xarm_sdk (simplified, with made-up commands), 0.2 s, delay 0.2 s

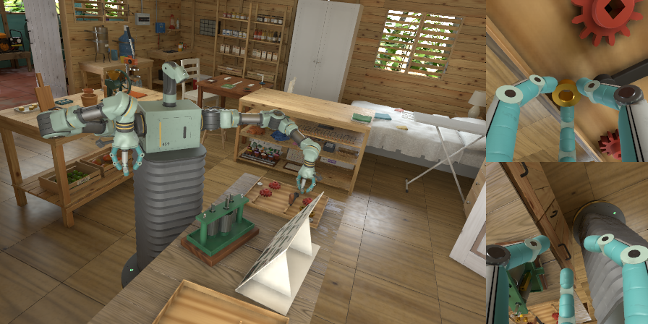R 409 -282 329, 0 0 -100, -96 29 0, 46, tips 0 -31 147, 27 16 147, -27 15 146. L 382 642 35, 0 0 -100, 58 -82 0, 27, tips 0 20 146, 19 -10 147, -20 -11 146. Base. Camera 1519 -488 910, -76 48 -43, 49 87 10
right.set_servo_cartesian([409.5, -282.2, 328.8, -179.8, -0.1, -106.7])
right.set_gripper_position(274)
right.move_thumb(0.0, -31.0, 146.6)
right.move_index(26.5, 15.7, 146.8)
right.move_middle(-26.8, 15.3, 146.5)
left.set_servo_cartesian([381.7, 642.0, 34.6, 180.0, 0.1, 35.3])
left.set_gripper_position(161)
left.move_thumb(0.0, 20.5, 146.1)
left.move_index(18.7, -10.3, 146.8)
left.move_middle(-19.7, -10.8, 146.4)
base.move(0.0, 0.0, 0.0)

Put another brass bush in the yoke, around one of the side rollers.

right.set_servo_cartesian([409.4, -282.6, 328.8, -179.8, 0.0, -106.7])
right.move_thumb(0.0, -30.6, 146.5)
right.move_index(26.7, 15.6, 146.7)
right.move_middle(-26.6, 15.9, 146.4)
left.set_servo_cartesian([396.3, 587.8, 89.2, 179.9, 0.2, 49.8])
left.set_gripper_position(74)
left.move_thumb(0.0, 5.9, 139.0)
left.move_index(-3.2, 1.8, 134.8)
left.move_middle(2.1, 0.4, 134.4)
base.move(0.0, -0.1, 0.0)
